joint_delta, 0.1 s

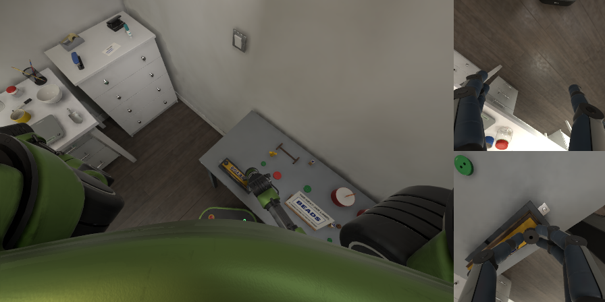R joints -31 -25 99 -16 -36 -155, 315 -98 80, -1 1 -100, -96 -27 0, 17, tips 0 -16 145, 12 18 147, -12 17 146. L joints 65 31 64 -38 -110 -74, 251 741 262, 0 0 -100, -100 0 0, 126, tips 0 75 145, 12 -74 147, -12 -74 147. Torso joints 828. Base. Camera 90 7 1029, 39 3 -92, 8 -100 0

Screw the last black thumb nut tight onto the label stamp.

R501499497493506505485t500508497i500493498m500495499 B500500500
